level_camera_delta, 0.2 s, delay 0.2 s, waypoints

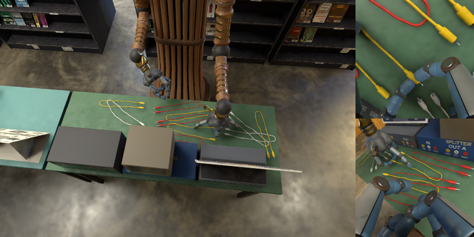R -103 1108 659, 57 50 -65, -61 79 6, 27, tips 0 -22 178, -26 0 114, 0 25 179, -34 0 132. L 203 1257 504, -1 100 0, 1 0 100, 5, tips 0 12 161, 129 0 168, 0 -13 161, -133 0 165. Base. Camera 2061, -2 91 41, 100 3 0

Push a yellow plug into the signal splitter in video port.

R500500500499500500501t500500499i500500500m500500500r500501501 L500503501500500498521t500512502i518499488m499488502r488500493 B501500500
